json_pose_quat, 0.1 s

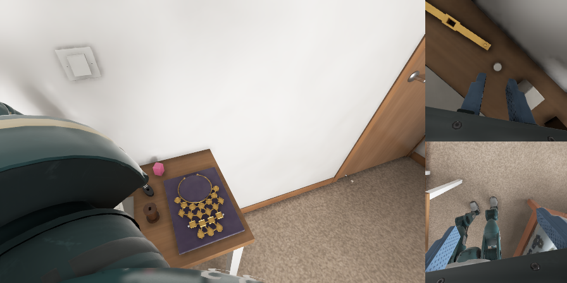R 373 -242 463, 0 0 -100, 0 -100 0, 110. L 120 716 71, -2 21 -98, 100 2 -1, 30. Base. Head 42 42. Camera 91 55 672, 55 50 -67, 67 -74 0
{"right": {"position": [0.373, -0.242, 0.463], "rotation": [0.000, -1.000, 0.000, 0.000], "gripper": 0.110}, "left": {"position": [0.120, 0.716, 0.071], "rotation": [0.079, -0.697, -0.709, -0.069], "gripper": 0.030}, "base": [0.000, 0.000, 0.000], "head": [0.733, 0.733]}

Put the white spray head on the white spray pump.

{"left": {"position": [0.121, 0.725, 0.045], "rotation": [0.071, -0.694, -0.713, -0.064]}, "head": [0.732, 0.733]}
